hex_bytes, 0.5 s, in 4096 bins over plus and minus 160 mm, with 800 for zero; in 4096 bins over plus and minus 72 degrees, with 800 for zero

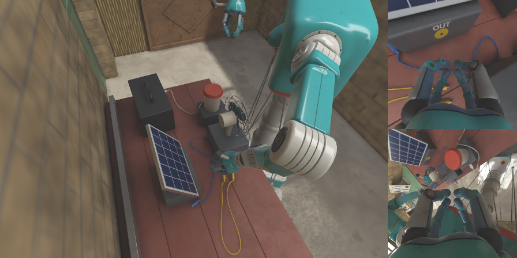R 146 461 813, -12 84 -53, 91 31 29, 13, tips 0 -14 123, 13 0 123, 0 13 123, -14 0 123. L 78 778 393, -64 74 22, -45 -59 67, 14, tips 0 14 123, 13 0 123, 0 -14 123, -14 0 123. Base. Camera 848, -1 80 60, 100 1 0

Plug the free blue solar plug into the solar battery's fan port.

803801806800800800E51800800800800800800800800800800800800A565EB78F878840839E388008008008008008008008008008008008007F9800800
